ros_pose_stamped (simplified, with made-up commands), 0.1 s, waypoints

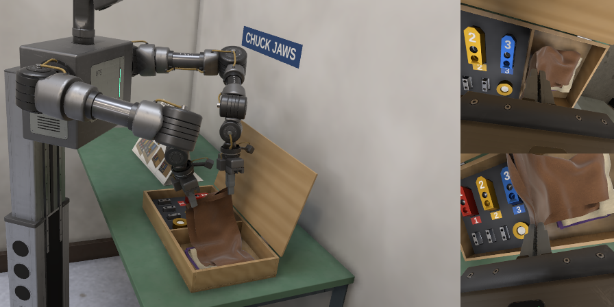R 426 36 172, 23 30 -93, 61 -78 -10, 3. L 527 126 199, 12 -8 -99, 61 -78 14, 2. Base. Camera 780 -1303 880, -17 92 -35, 97 23 12
right_pose: {position: {x: 0.4259, y: 0.0357, z: 0.1724}, orientation: {x: -0.931, y: -0.311, z: -0.160, w: 0.106}}
right_gripper: {position: 0.0033}
left_pose: {position: {x: 0.5269, y: 0.1258, z: 0.1990}, orientation: {x: 0.943, y: 0.326, z: 0.044, w: 0.059}}
left_gripper: {position: 0.0024}
base: {forward: 0.0000, left: 0.0000, turn_left: 0.000}

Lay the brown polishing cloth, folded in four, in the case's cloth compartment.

right_pose: {position: {x: 0.4343, y: 0.0256, z: 0.1672}, orientation: {x: -0.931, y: -0.310, z: -0.155, w: 0.113}}
right_gripper: {position: 0.0000}
left_pose: {position: {x: 0.5378, y: 0.1140, z: 0.1912}, orientation: {x: 0.943, y: 0.326, z: 0.041, w: 0.056}}
left_gripper: {position: 0.0000}
